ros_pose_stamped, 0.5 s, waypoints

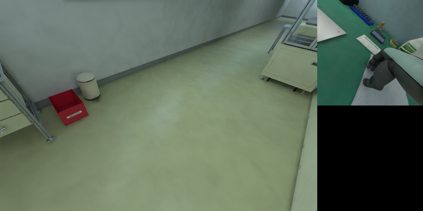R 591 -147 875, 1 0 -100, 89 -45 1, 32, tips 15 23 124, 22 69 126, 5 70 125, -13 70 122, -33 71 109. Base. Camera -975 317 1430, 10 -73 -68, -98 -18 6
pose: {position: {x: 0.5909, y: -0.1465, z: 0.8753}, orientation: {x: 0.853, y: 0.522, z: 0.003, w: 0.004}}
gripper: {position: 0.0315}
thumb: {thumb_x: 0.0150, thumb_y: 0.0230, thumb_z: 0.1244}
index: {index_x: 0.0225, index_y: 0.0694, index_z: 0.1256}
middle: {middle_x: 0.0050, middle_y: 0.0697, middle_z: 0.1253}
ring: {ring_x: -0.0128, ring_y: 0.0699, ring_z: 0.1218}
little: {little_x: -0.0331, little_y: 0.0709, little_z: 0.1094}
base: {forward: 0.0000, left: 0.0000, turn_left: 0.000}

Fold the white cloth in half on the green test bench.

pose: {position: {x: 0.5891, y: -0.1458, z: 0.8733}, orientation: {x: 0.853, y: 0.522, z: 0.002, w: 0.004}}
gripper: {position: 0.0202}
thumb: {thumb_x: 0.0146, thumb_y: 0.0279, thumb_z: 0.1243}
index: {index_x: 0.0213, index_y: 0.0617, index_z: 0.1256}
middle: {middle_x: 0.0050, middle_y: 0.0647, middle_z: 0.1253}
ring: {ring_x: -0.0127, ring_y: 0.0634, ring_z: 0.1218}
little: {little_x: -0.0319, little_y: 0.0649, little_z: 0.1094}
base: {forward: 0.0001, left: 0.0002, turn_left: 0.000}
